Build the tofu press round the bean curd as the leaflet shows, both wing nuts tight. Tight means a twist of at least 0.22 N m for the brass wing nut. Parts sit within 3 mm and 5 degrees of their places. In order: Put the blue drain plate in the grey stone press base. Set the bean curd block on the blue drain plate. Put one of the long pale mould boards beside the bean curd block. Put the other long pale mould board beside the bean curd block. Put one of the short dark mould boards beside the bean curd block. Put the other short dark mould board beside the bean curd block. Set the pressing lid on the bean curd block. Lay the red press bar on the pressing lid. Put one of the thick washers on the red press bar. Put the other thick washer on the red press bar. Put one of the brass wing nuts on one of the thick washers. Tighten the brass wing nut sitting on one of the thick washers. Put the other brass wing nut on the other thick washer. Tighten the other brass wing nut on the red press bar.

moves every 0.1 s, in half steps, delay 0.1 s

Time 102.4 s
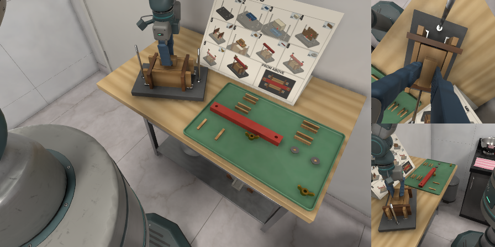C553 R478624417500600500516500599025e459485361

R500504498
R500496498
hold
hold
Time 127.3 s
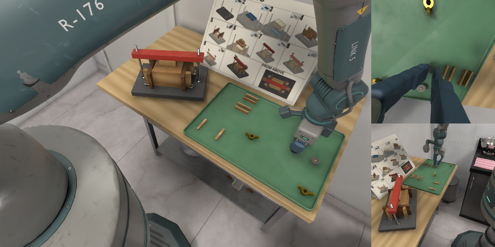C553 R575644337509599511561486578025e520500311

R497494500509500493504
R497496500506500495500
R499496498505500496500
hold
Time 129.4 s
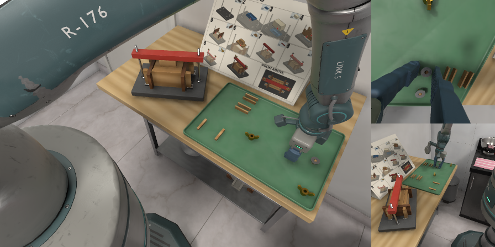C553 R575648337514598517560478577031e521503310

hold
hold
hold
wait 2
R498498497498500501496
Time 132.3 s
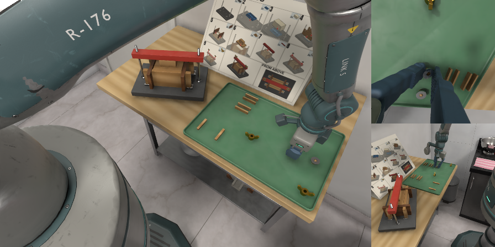C553 R575649337510599513561484578019e522504311

hold
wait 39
R497498500498500501500
R497498500495500504509
R497498500492500506500
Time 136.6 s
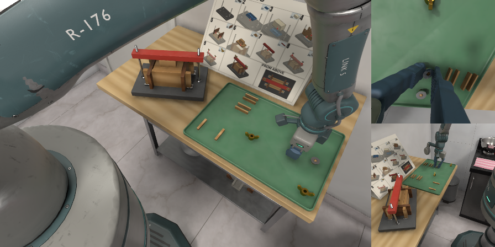C553 R575649337509599512561485578019e521504312

R497498500492500506500
R497498500495500504500
hold
hold
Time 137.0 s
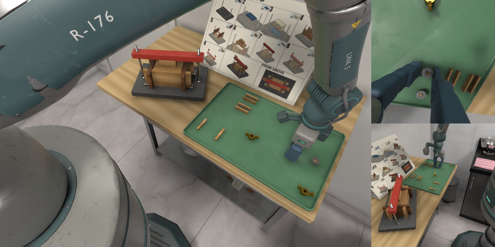C553 R574649337505600507562491578028e521506313

R497498500500500500494
hold
hold
hold
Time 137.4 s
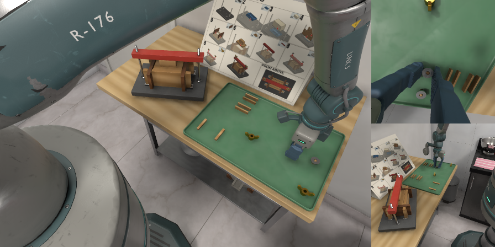C553 R574649337505600507562491578024e521506313

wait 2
R499494498
R498492497
hold
R497496500
hold
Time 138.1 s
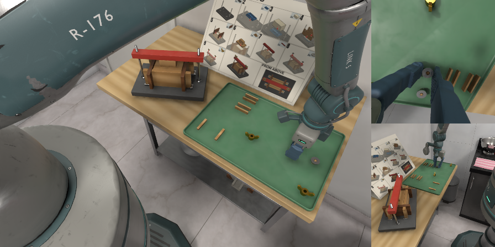C553 R574649337505600507562491578023e521505313

hold
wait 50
R497476500
R494456502
R486444514502498499500
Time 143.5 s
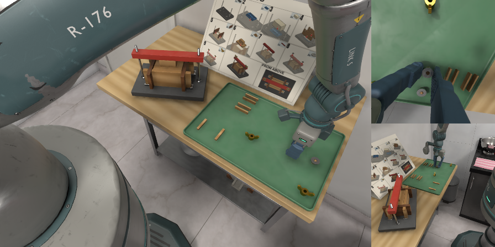C553 R574645337505600507562491578024e520501313

R474448525500494500500
R465454537500492500500
R457464545500490500500
R454468549500490500500
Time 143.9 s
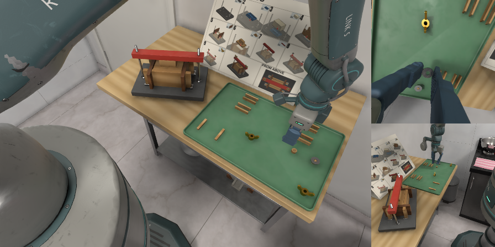C553 R567635345505600508557491582023e514492317

R454468549500490500500
R455468547501490502500
R454468547501490502500
R454470547500490500500
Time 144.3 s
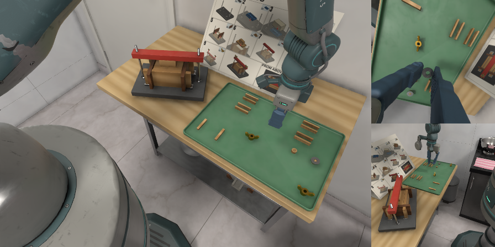C553 R558629355505600508551491586024e508486322

R454470548500490500500
R456470548503490501500
R455468547503490501500
R454468546501490502500
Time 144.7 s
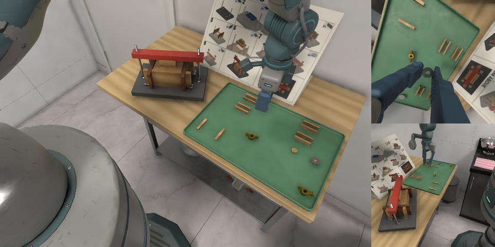C553 R549623366504599509544490589024e501481328

R456468546500490500500
R456470547500490500500
R456468548501490502500
R456468549503488501500
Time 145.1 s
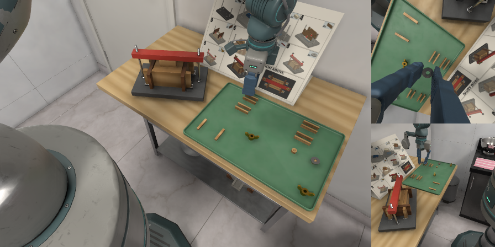C553 R540617376503600509538490592024e493477332

R455468549502488499500
R452470548500490500500
R454472548501490502500
R453474548501490502500
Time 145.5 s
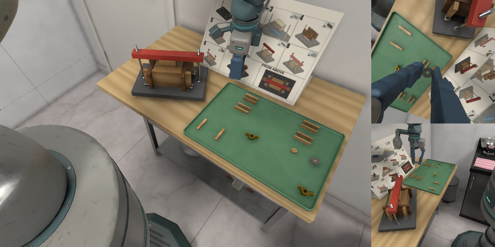C553 R530611387503599510530490595023e486473336

R452476547502492499500
R450478548502492499500
R449482549501492502500
R449486551501492502500
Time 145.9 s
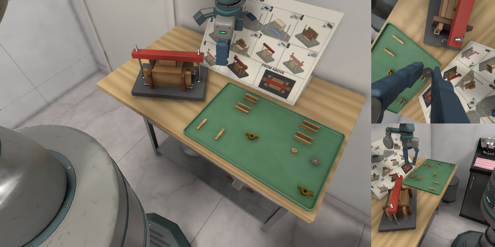C553 R520607398502599510524489597024e479472340

R449490552500492500500
R448494549502492500500
R449498548502492500500
R457500539500494500500
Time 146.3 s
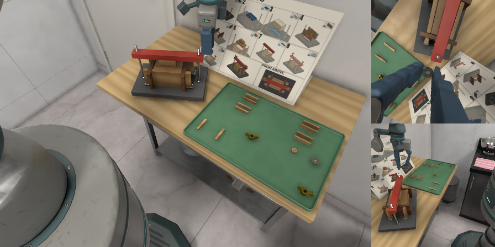C553 R509606409501599511518489598023e473473346

R467500531500496500500
R482498515
R494496503
hold
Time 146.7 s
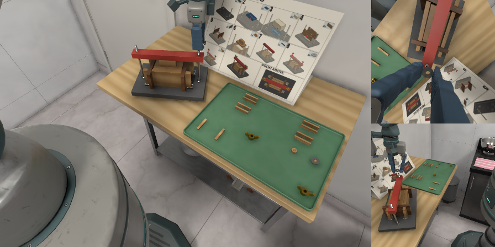C553 R505606413501599510516489598023e471474348

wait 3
R500498498
hold
R500498498
hold
hold
R500500498
R497502496
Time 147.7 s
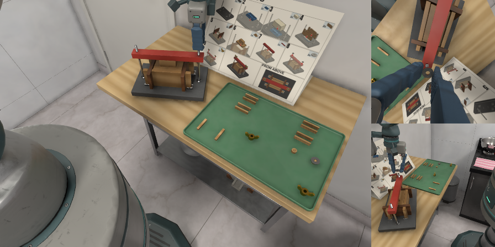C553 R505606413501599511516489598023e471474348

R497506496
R497506496
R498506498
R498506498
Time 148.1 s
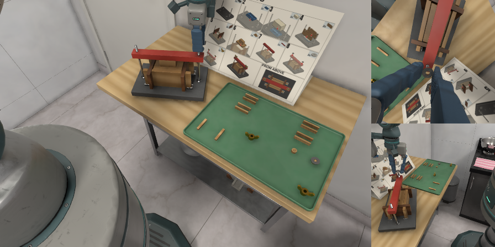C553 R505608413501599511516489598023e471475348

R498504498
R498502498
hold
hold
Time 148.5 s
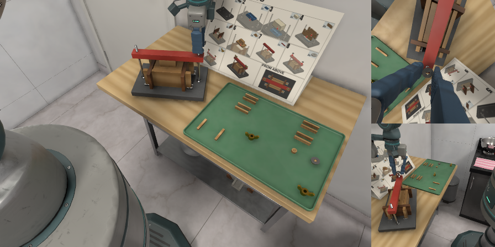C553 R505609413501599511516489598023e472476349

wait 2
R498500498
hold
R498502498
R500502498
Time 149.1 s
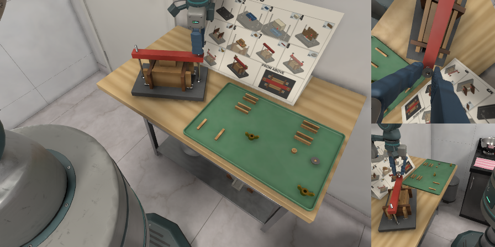C553 R505610413501599511516489598023e472476349

R500502498
R500500498
R498500498
R498500498
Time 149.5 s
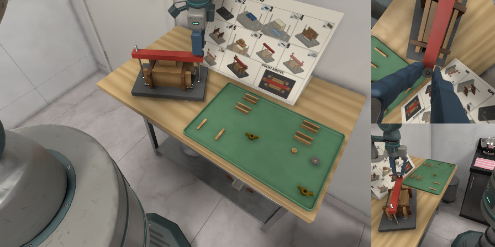C553 R505611413501599511516489598023e472476349

R500500498
R500500498
hold
hold
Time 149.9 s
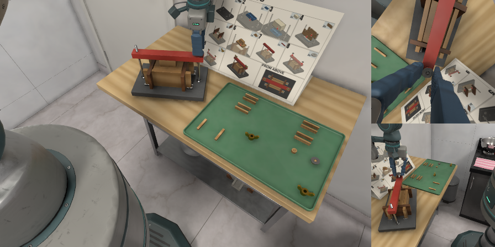C553 R505611413501599511516489598023e472477350

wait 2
R498500498
R498502498
R498504498
R500504498
R500504498
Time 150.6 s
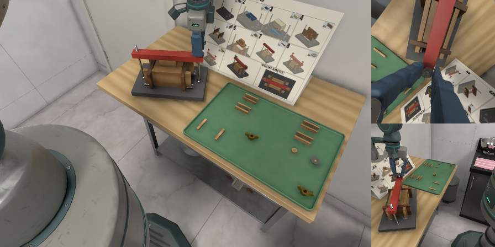C553 R505612413501599511516489598023e472477350

R498502498
R498502498
R498502498
R500502498
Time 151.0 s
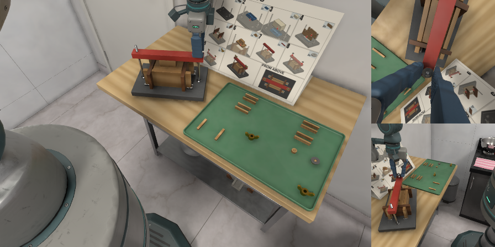C553 R505614413501599511516489598023e472478351

hold
hold
hold
R498498500500500500507
hold
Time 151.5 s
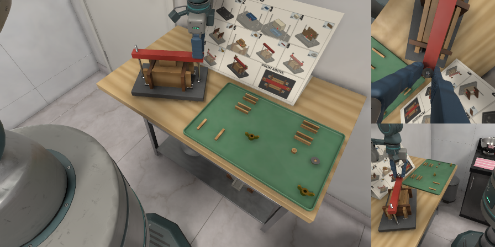C553 R505614413501599511516489598023e472478351

hold
hold
hold
R500496498
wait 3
R498478498
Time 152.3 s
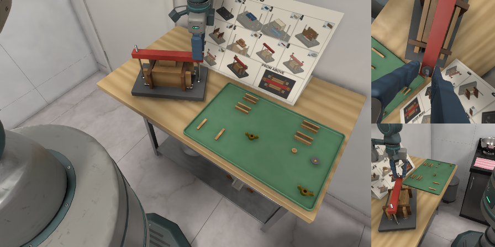C553 R505614413501599511516489598031e472478351

R499458496
R513450482500502500500
R533456464500506500500
R550474447500508500500
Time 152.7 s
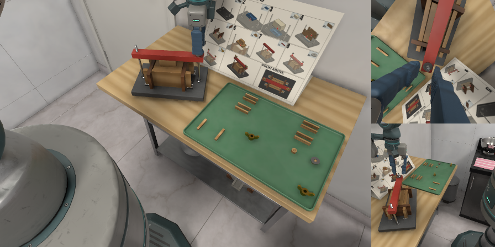C553 R507606411501599511517489598031e472472346

R559494436500510500500
R564506432498510500500
R563510433498510498500
R562514431500512498500
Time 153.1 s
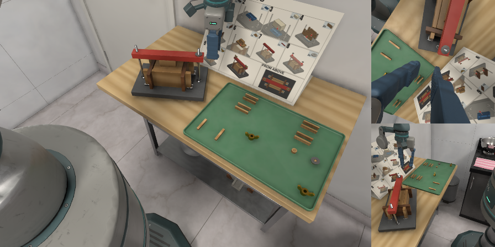C553 R520605398502599510524490596031e480471339

R561518432499512498500
R560522433498512501500
R557524436498510501500
R559524436499510498500
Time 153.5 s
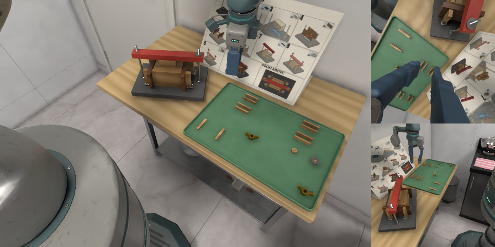C553 R534610383502599510533490594031e489473333

R557522435499510498500
R558522433499512498500
R558526436499512498500
R559526435497512499500
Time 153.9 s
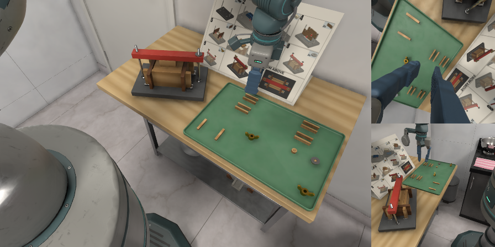C553 R547616369504599509540490591031e498477327

R559526436497512499500
R558526436499510498500
R557524435500510500500
R558524435500512500500
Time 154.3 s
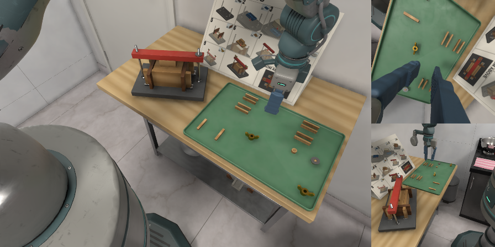C553 R560622356504600508547491588031e507483320

R558524436499512498500
R557524436499512498500
R556524435499510498500
R557526434499510498500
